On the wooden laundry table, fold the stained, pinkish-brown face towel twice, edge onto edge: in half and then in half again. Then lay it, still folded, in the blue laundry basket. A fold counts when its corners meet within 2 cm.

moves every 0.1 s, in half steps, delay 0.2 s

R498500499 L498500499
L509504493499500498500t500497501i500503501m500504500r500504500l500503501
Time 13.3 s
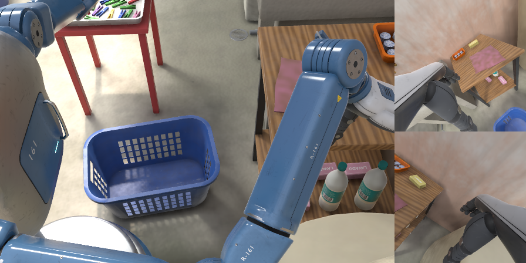C551 R582689395500600500600500500136t521485675i530648677m506649678r482650673l460647646e498678307 L499691547501600500400501500136t521515675i530352677m506351678r482350673l460353646e391708557

L523510487501500496500t500493501i500507501m500507500r500507500l500505503
L544520478500500492500t500490501i500510501m500510500r500510500l500507504
L560526471501500487500t500489500i500510500m500511500r500510500
L576534467500500485500t500490500i500509500m500511500r500511500l501506503
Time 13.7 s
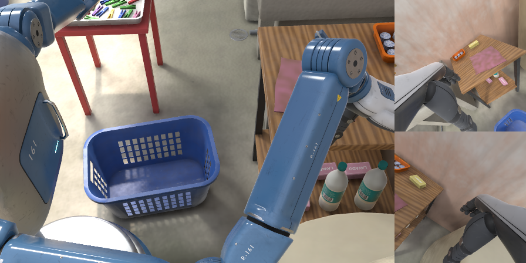C551 R582689395500600500600500500136t521485675i530648677m506649678r482650673l460647646e498678307 L502692546502600500400502500132t521510677i530358678m506356678r482356673l460356648e392708557

L585536462500500484500t500490500i500510500m500511500r500511500l501506503
L588538459499500482500t500495501i500502500m500501500r500506500l500507503
L590538459500500479500t500486501i500506500m500503500r500504500l500506503
L590540459500500479500t500498500i500501500m500502500l500499500
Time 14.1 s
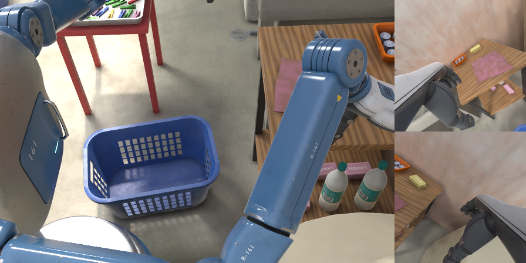C551 R582689395500600500600500500136t521485675i530648677m506649678r482650673l460647646e498678307 L519699540510600500400510500106t522497677i530370678m506370678r482370673l461365652e396709557

L590540459500500479500i500501500m500501500l500501500
L584534460501500487500t500492500i500506500m500505500l500501500e546512485
L575528465500500500500t500502500i500501500m500501500l501500500e559486494
L566522469500500508500t500496500i500501500m500502500l500501501
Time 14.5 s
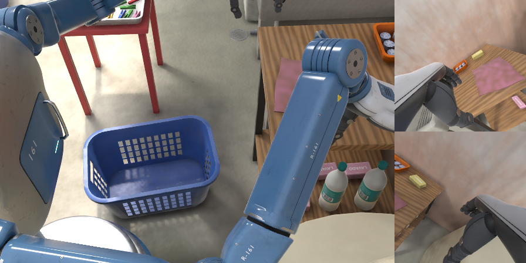C551 R582689395500600500600500500136t521485675i530648677m506649678r482650673l460647646e498678307 L538707532520598500402520500100t521493677i530372678m506371678r482372673l461368653e403712554

L567524471499500511500t500507499i500497500m500499500l500502501e589510467
L571526470499500513500l500502501e608538439
L574528467500500515500e617538426
L581530461501500518500e618514430
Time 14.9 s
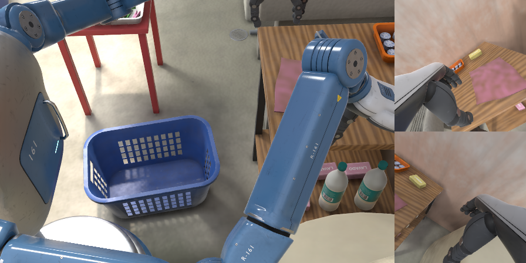C551 R582689395500600500600500500136t521485675i530648677m506649678r482650673l460647646e498678307 L551713527512599500401512500097t521491677i530373678m506373678r482372673l461370654e418710551

L588532459501500520500e617492435
L589532461501500520500
L583528463503500518500
L568522469504500513500
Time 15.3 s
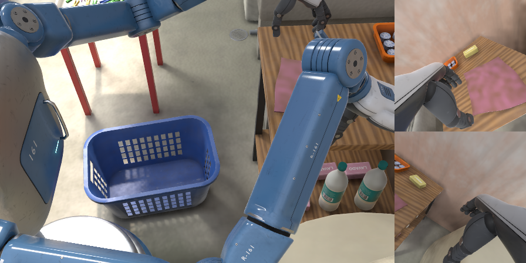C551 R582689395500600500600500500136t521485675i530648677m506649678r482650673l460647646e498678307 L568720520496600499400496500100t521494676i530373678m506373678r482372673l461370654e442713537

L551516476502500508500
L529510486503500503500
hold
hold
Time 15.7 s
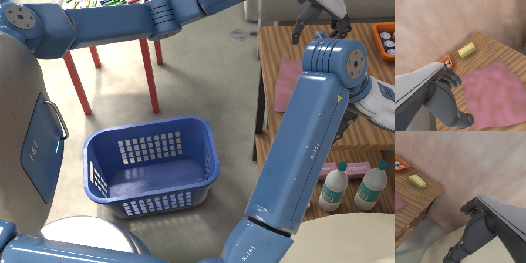C551 R582689395500600500600500500136t521485675i530648677m506649678r482650673l460647646e499678307 L580724515485599499401485500100t521494676i530373678m506373678r482372673l461370654e460708526

hold
hold
L499500498
L498502492
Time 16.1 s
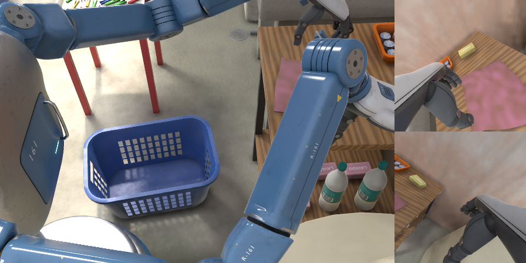C551 R582689395500600500600500500136t521485675i530648677m506649678r482650673l460647646e498678307 L581724515486599500401486500100t521494676i530373678m506373678r482372673l461370654e461707525

L494510479499504496500
L491520459500510492500
L486530440499514488500
L481540424498518486500
